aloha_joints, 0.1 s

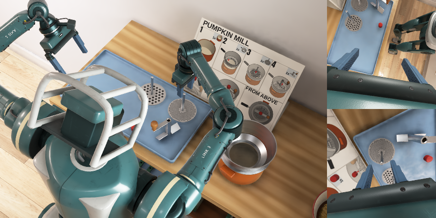R joints 96 4 -94 61 -83 90 -24, 538 9 143, 0 0 -100, -99 16 0, 45. L joints 118 90 -89 114 -52 98 129, 322 332 286, 4 -50 -87, -100 -8 0, 109. Torso joints 395. Base. Camera -339 -432 1393, 50 30 -82, 56 -83 3
[2.053, 1.574, -1.547, 1.995, -0.907, 1.719, 2.258, 0.99, 1.675, 0.073, -1.647, 1.073, -1.445, 1.563, -0.414, 0.41, 0.395, 0.000, 0.000, 0.000]

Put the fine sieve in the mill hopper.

[2.053, 1.574, -1.547, 1.995, -0.907, 1.719, 2.258, 0.99, 1.659, 0.070, -1.655, 1.072, -1.454, 1.547, -0.407, 0.38, 0.395, 0.000, 0.000, 0.000]
